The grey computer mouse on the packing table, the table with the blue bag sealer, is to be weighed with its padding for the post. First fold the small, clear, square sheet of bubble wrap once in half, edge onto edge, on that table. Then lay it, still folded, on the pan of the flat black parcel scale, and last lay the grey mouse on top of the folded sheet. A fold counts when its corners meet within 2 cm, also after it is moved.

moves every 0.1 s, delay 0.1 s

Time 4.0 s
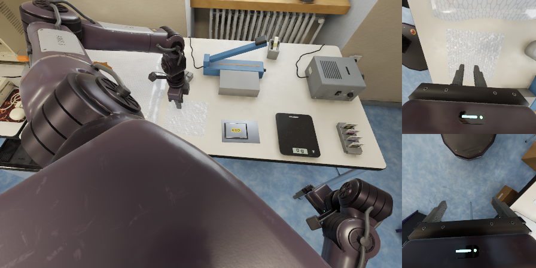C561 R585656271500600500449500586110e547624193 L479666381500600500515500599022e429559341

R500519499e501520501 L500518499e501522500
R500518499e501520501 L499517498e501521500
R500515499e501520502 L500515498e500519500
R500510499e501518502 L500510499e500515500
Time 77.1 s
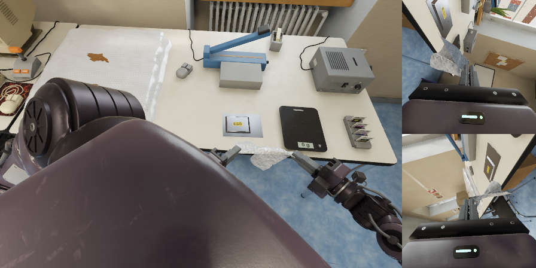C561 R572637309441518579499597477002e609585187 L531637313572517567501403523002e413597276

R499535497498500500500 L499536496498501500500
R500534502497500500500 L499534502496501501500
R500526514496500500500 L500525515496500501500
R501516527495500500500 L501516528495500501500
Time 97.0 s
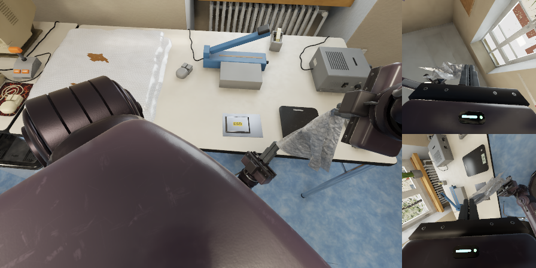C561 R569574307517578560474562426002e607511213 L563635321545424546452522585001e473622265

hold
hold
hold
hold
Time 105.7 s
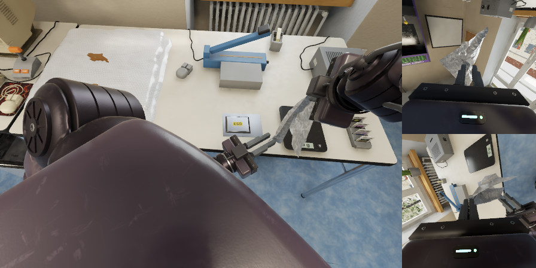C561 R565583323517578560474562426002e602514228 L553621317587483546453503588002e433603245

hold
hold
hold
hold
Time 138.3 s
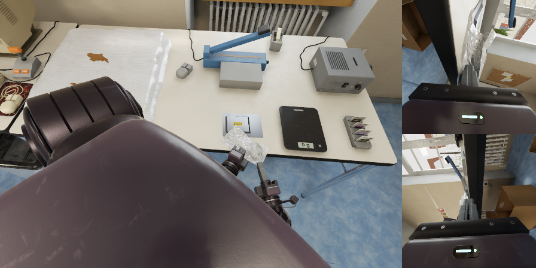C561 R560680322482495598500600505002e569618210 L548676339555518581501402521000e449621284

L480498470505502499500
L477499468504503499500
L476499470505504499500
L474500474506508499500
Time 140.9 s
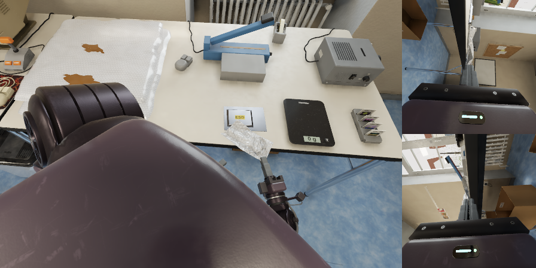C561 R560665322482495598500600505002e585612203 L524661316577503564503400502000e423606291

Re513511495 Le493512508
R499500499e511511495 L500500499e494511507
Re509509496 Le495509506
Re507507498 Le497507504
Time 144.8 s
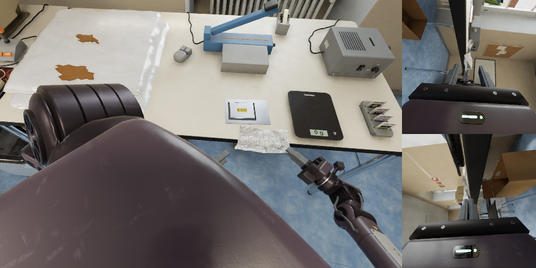C561 R578654325432500574500600500002e597597217 L525651317577503564502400502046e420602296

L513503513501500500500
L516502514
L517501514
L516501512
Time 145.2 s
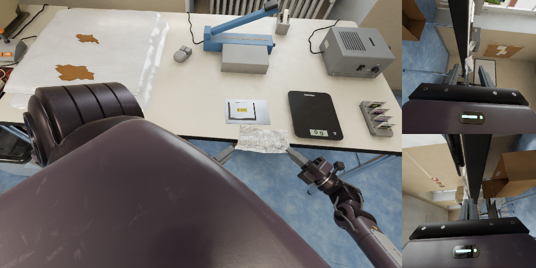C561 R578654325432500574500600500002e597597217 L531653323577503564502400501046e423605297

L513500510501501499500
L510500509
L508500506
L505499503
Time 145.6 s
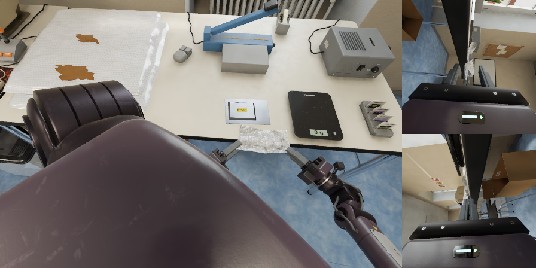C561 R578654324432500574500600500002e597597217 L536653328577501563501400501046e426607299

hold
hold
hold
R500499498500499500500 L500500500500496500500
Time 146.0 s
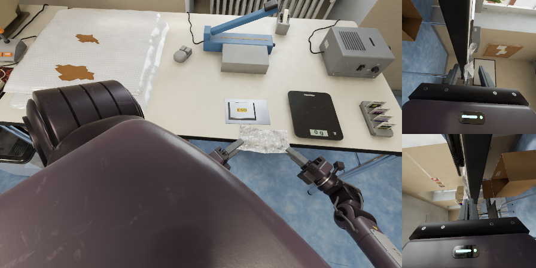C561 R578654325432500574500600500002e597597217 L537653328577502563501400501046e427607299

R500499496 L501500501500493500500
R499499495 L501499501500490500500
R499499494 L501499502500488500500
R499499494 L502500502500487500500
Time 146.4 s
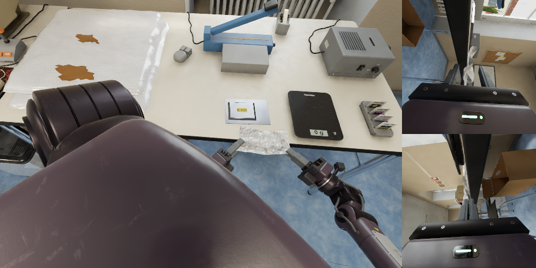C561 R577654323432500573500600500002e598597216 L538653329567502574501400501046e431612291

R500499494 L502500502500487500500e518514472
R499499494 L501499501500488500500e516511470
R499499495 L500499501500490500500
R499499497500500499500 L500499501500493500500e512506482
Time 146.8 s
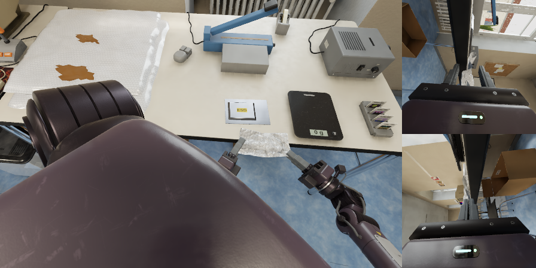C561 R577654321432500573500600500002e599596214 L539653330553502585501400501046e438616280

R499500498 L500500501500495500500
L499500499500497500500
L499499500
R500499499
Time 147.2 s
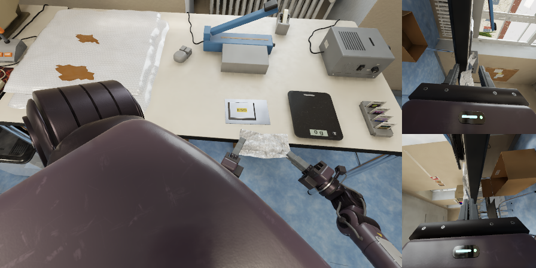C561 R577654320432500573500600500002e600596213 L539653331548502587501400501046e440617277

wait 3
L500499499500500500460
L500499499500500500460
L499500499500500500460
L499500500
hold
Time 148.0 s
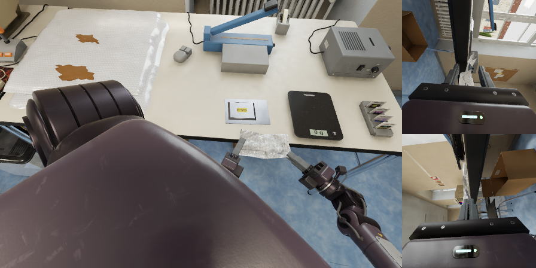C561 R577654320432500573500600500002e600596213 L539653330549502587501400502031e440617277

L499499500500500499469
hold
L499499499500500500500
hold
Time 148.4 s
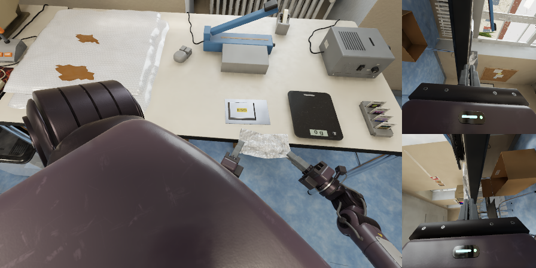C561 R577654320432500573500600500002e600596213 L539653330549502587501400502002e440617277

hold
L500500500
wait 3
L499499499500500500532
hold
hold
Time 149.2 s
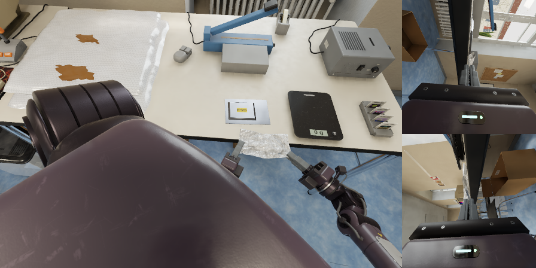C561 R577654320432500573500600500002e600596213 L539653330549502587501400502002e440617277

hold
hold
hold
hold
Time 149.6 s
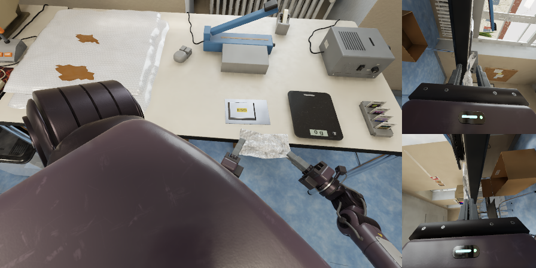C561 R577654320432500573500600500002e600596213 L539653330549502587501400502034e440617277

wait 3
L500500500500500500520
hold
hold
L499499499
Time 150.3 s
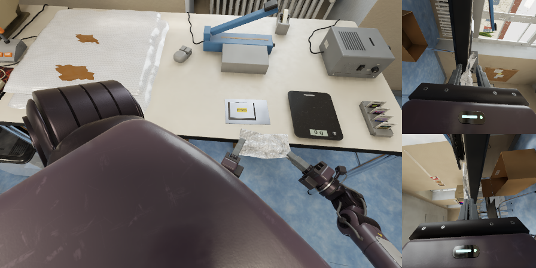C561 R577654320432500573500600500002e600596213 L539653331549502587501400502046e440617277

hold
hold
L499500499500501500500
L497502496500503500500
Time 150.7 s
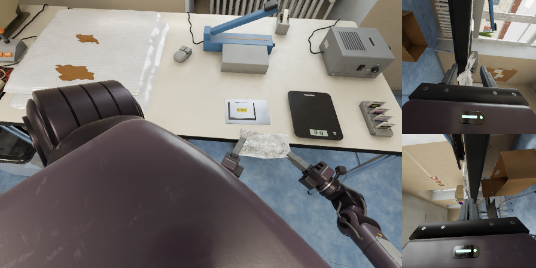C561 R577654320432500573500600500002e600596213 L539653330549502587501400502054e440617277

L495504491500506500500
L494504487501511499500
L492503485501514499500
L492503486501513500500
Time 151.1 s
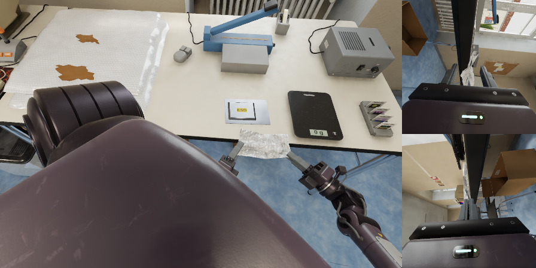C561 R577654320432500573500600500002e600596213 L536655325562501579501400501054e432614281

L494502488501511500500
L495501491500509499500
L496500494500506499500
hold
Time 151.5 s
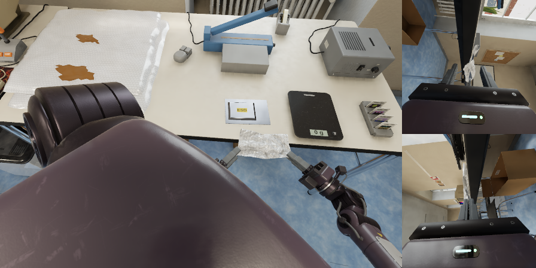C561 R578654320432500573500600500002e600596213 L534656321572500570500400500054e427610286

L499500498
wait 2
L500499500500500500460
L500499500500500500460
L499499500500500500460
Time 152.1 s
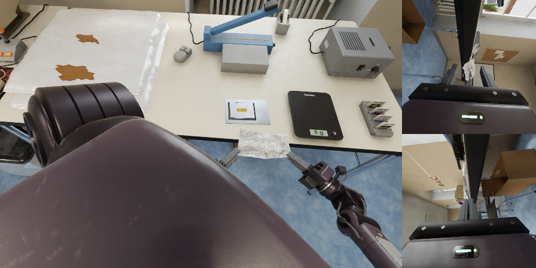C561 R578654320432500573500600500002e600596213 L534656321572500569500400500054e427610286

hold
L500500499500500500460
hold
hold
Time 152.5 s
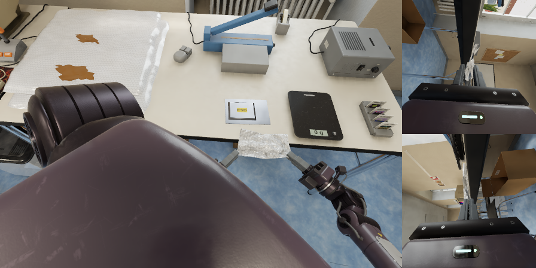C561 R578654320432500573500600500002e600596213 L534656321572500569500400500014e427610286

hold
hold
hold
hold
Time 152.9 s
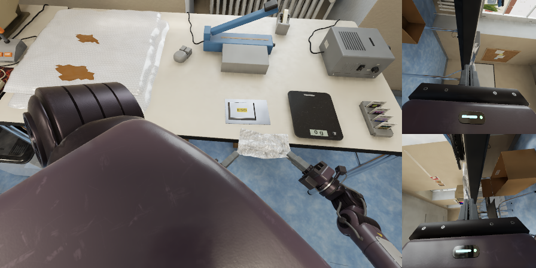C561 R578654320432500573500600500002e600596213 L534656321572500569500400500001e427610286

hold
L499498500
L499496500500501501500
L500494500499501502500
L500492500497500503500
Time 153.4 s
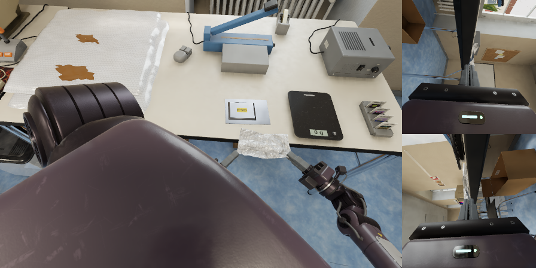C561 R578654320432500573500600500002e600596213 L534655321573501569501400501001e426609288

L500491500497500504500
L500491499498500503500
L500492499498500502500
L500493500498500502500
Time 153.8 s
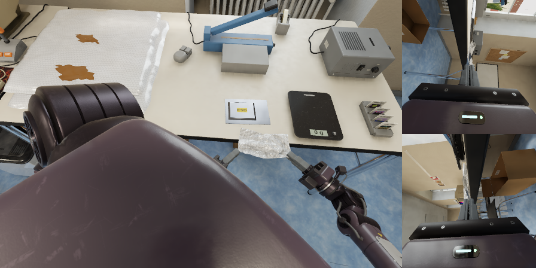C561 R578654320432500573500600500002e600596213 L534651321572508569506400505001e423606290

L500495500
hold
hold
L499500499
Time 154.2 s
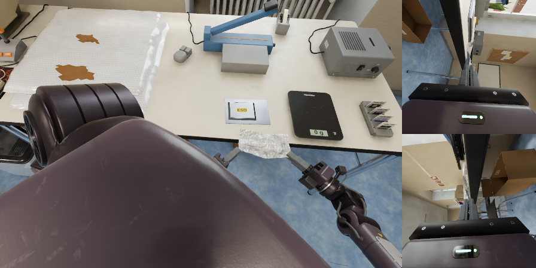C561 R578654320432500573500600500002e600596213 L534650321572510569507400507001e423606291

L499503499501500499500
L499506499502500498500
L499507499502500497500
L499508499503500497500
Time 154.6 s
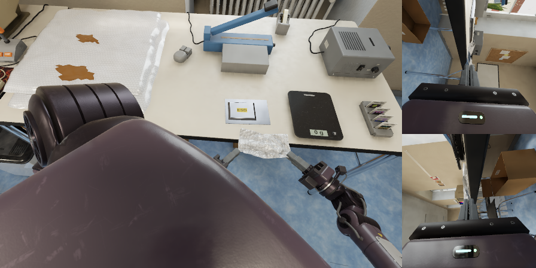C561 R578654320432500573500600500002e600596213 L534652321572507569505400504001e424607289

L499506499503500497500
L499504498502500498540
L499502499501500499540
L500500499500500500540
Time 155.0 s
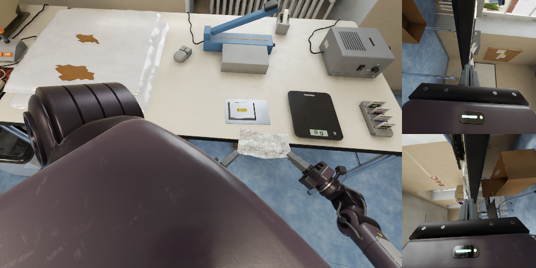C561 R578654320432500573500600500002e600596213 L534655321573502569502400501001e426609288

L500499499500500500540
L499499499500500500540
L499499500500500500540
L500500500500500500526
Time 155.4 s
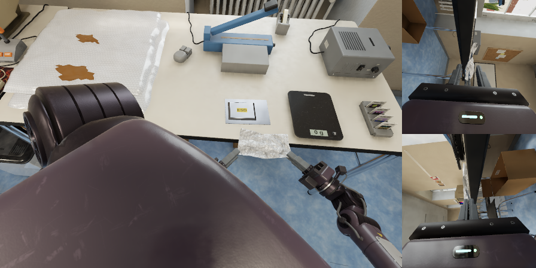C561 R578654320432500573500600500002e600596213 L534655321573502569502400501048e426609288

hold
L500499500500499500500
L501499503500496500500
L503500507500493500500
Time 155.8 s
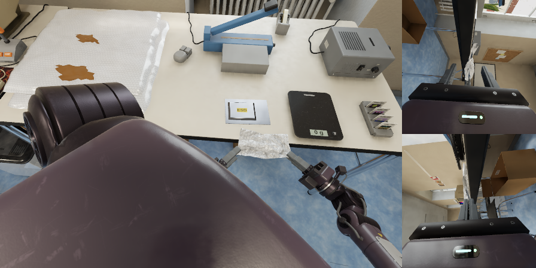C561 R578654320432500573500600500002e600596213 L534655322571502571502400501060e427609286

L506500511500489500500
L508498513500486500500
L507497513500487500500
L505497511500490500500
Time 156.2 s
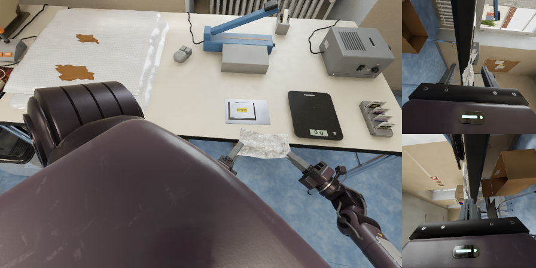C561 R577654320432500573500600500002e600596213 L537654327556502583501400502060e435615279

L504497508500492500500
L502498506500494500500
L501499503
hold
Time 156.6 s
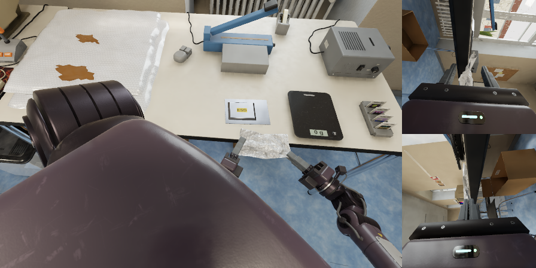C561 R577654320432500573500600500002e600596213 L539654330549502587501400502060e440617276

hold
L499499499500500500460
L499499499500500500460
L499500499500500500460
hold
L500499500
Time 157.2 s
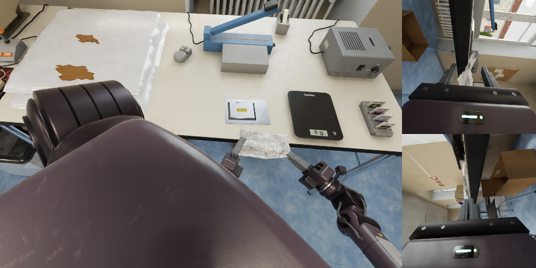C561 R577654320432500573500600500002e600596213 L539654330549502587501400502049e440617276

L500499500500500499460
L499499500500500499466
hold
hold
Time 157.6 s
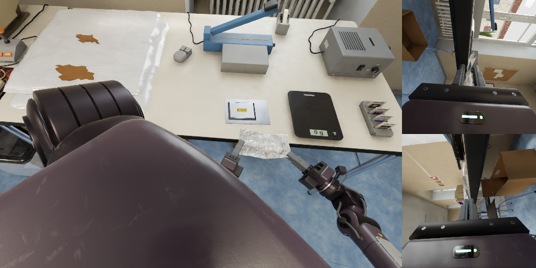C561 R577654320432500573500600500002e600596213 L539654330549502587501400502013e440617276

hold
hold
hold
hold
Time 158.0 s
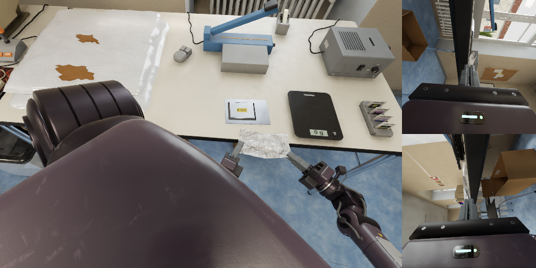C561 R577654320432500573500600500002e600596213 L538654330549502587501400502002e440617276

hold
R499498500
R499495500497500501500 L500496499497500501500
R499491499493500501500 L500492499493500501500
R499487498490500501500 L499488499490500501500
R500484498487500502500 L500485499488500502500
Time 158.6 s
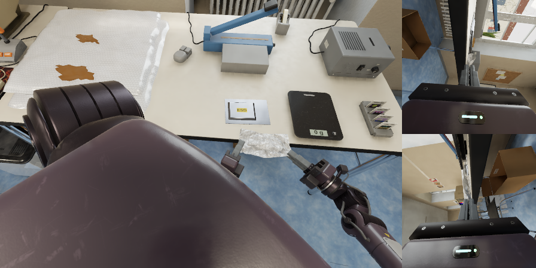C561 R577650320432506573499600491002e604590211 L539651330549511586502401512002e436616277

R503481499487501502500 L503483503487502502500
R506479501488504502500 L508481507489504502500
R509479504489506501500 L512480511491506502500
R511478505491507501500 L514479514492507502500
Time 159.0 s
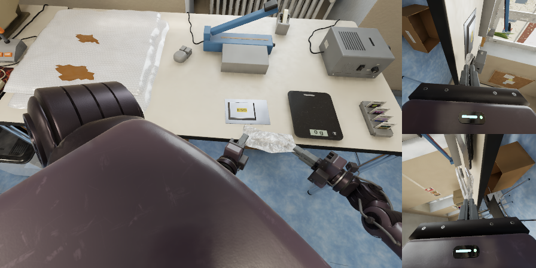C561 R580642321436518574495596472002e612579206 L542642333553527580506404528002e432613282

R511480505492506501500e509480495 L513481513493507502500
R509483504494505500500 L512484511495506501500
R506487503496504500500 L509488509496504500500
R504491501497503500500 L505491506497503500500
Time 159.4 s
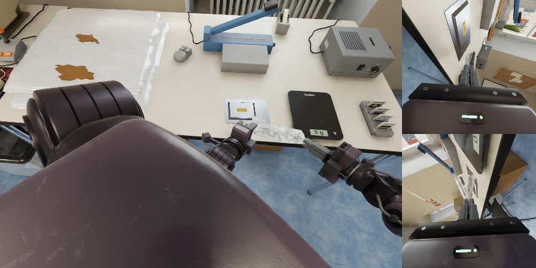C561 R584634323442525577492593463002e615572204 L547635339559535573511407536002e431612290

R502495500498502500500 L502495502
R500498500
hold
hold
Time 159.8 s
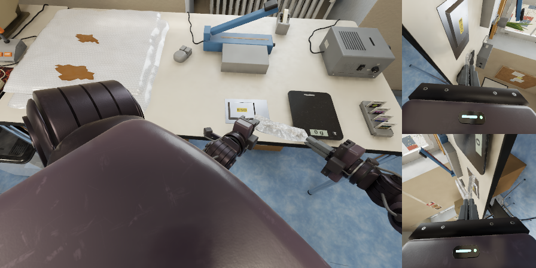C561 R585633323443527578491592462002e615571203 L548634339560536571512408537002e431612291

hold
R500499500 L501499500
R505499503499501500500 L506499505499501501500
R511499507499503500500 L513499511499503501500
R517498511498505500500 L521500516499505501500
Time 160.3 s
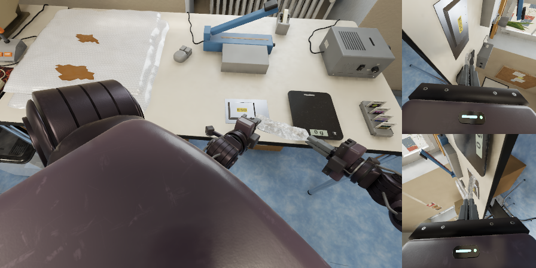C561 R588633325445527579490592461002e615571204 L551634342561537570513408537002e433613294

R521499513497506501500 L526500520498506501500
R524499514497507501500 L527498522498506501500
R524498515498507500500 L527498521498507501500
R523498514498506500500 L528499521498507501500
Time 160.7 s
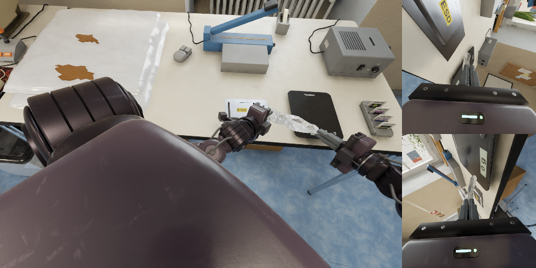C561 R598633332453530583485590459002e614572207 L564634352567540563518409538002e440614302

R523498514497506500500 L528499521498507501500
R523498514497507500500 L528498521498507501500
R523498514497507500500 L527499520498507501500
R523499514498507501500 L527499521498507501500
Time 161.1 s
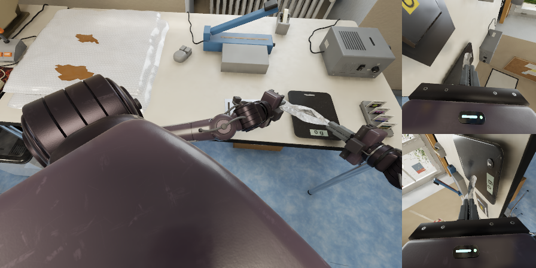C561 R608632338461534585481588456002e613572212 L576634362572543555524411539002e449614310

R524499515498506501500 L528500521498506501500
R523503515498505500500 L528502521498505501500
R523504517498505500500 L527504521498505501500
R522505517499505501500 L526505521498505501500
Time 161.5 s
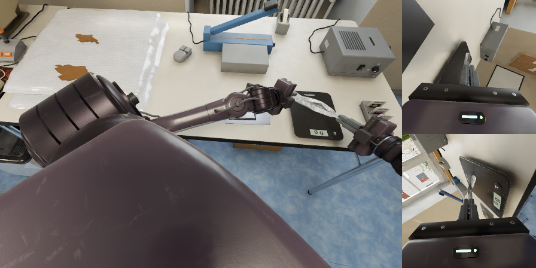C561 R619633346467536587476586456002e609573221 L589635372576546547528413539002e461614316

R521505516499505501500 L524505520499504501500
R513511508498503501500 L516510512499503501500
R504514500498502501500 L506515502499502501500
R498513496 L499514496499501501500
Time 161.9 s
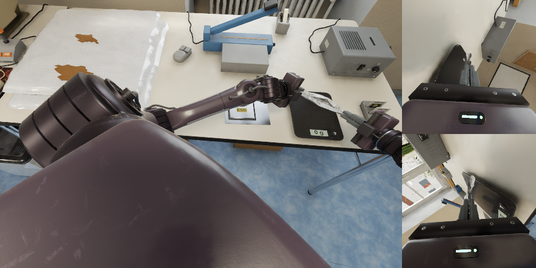C561 R625638350471538588473585455002e604576229 L596640378577548543531414540002e469613319

R497510494 L496510495
R498505495 L497506496
R498501498
hold
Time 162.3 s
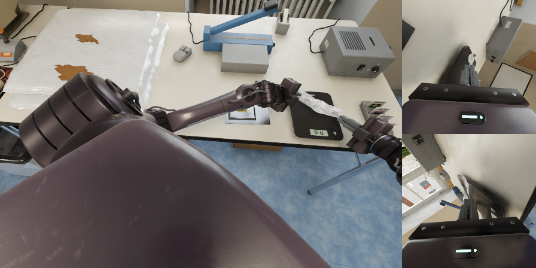C561 R625642350471538588472585455002e603578230 L595644377577548542532414540002e469613318

hold
R499499498
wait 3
L499498499
hold
hold
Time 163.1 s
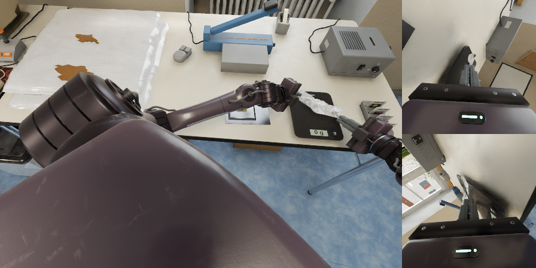C561 R625642350471538588472585455002e603579230 L595644377577548542532414540002e469613318

hold
R497498498 L498499499
R496498497 L496499498
R495498497 L495499498
R495499497 L496498498500500500520
